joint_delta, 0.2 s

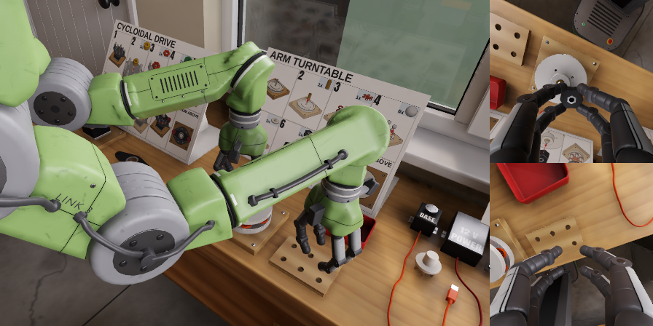R joints 19 -25 50 75 137 124 -137, 405 -305 875, 0 0 -100, -26 -97 0, 26, tips 19 -21 147, 18 21 147, -18 21 146, -18 -21 147. L joints -38 11 18 74 133 129 108, 436 -80 885, 0 0 -100, -45 89 1, 13, tips 18 16 146, 18 -14 146, -18 -15 146, -18 16 146. Torso joints 814. Base. Camera -8 -455 1389, 61 50 -62, 66 -75 4

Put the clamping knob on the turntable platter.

Rt500500500i500500500m500500499r500500500 L491513486502505493609487t500497499i500507497m500506498r500494498
